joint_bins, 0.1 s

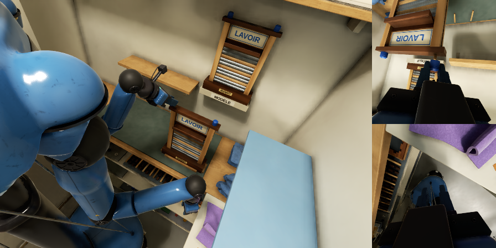R joints 35 -8 118 0 -110 0, 320 -386 901, 0 0 -100, -58 -82 0, 26. L joints -52 27 129 -35 -110 -163, 473 -94 1246, 77 -12 -62, 16 99 0, 21. Torso joints 751. Base. Camera 39 -481 1696, 59 40 -70, 67 -73 15

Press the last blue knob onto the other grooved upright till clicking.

128 128 128 128 128 128 71 128 128 128 128 128 128 0 128 128 128 128
